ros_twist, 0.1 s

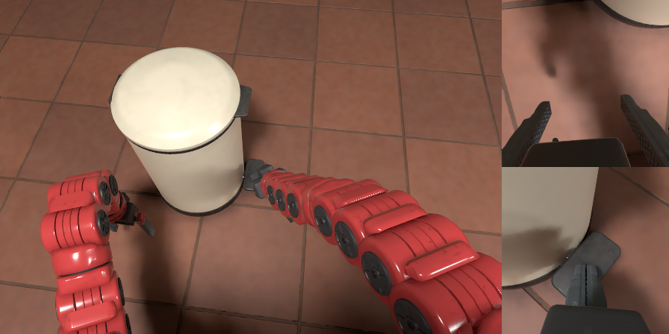R 683 92 64, 49 35 -80, 58 -81 0, 0. L 499 366 84, 0 0 -100, 0 -100 0, 80. Camera 283 42 891, 46 7 -89, 13 -99 -1

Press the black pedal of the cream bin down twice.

right_twist: {linear: {x: -0.007, y: -0.005, z: 0.027}, angular: {x: 0.00, y: 0.00, z: 0.00}}
right_gripper: {position: 0.005}
left_twist: {linear: {x: 0.000, y: 0.000, z: 0.000}, angular: {x: 0.00, y: 0.00, z: 0.00}}
left_gripper: {position: 0.080}
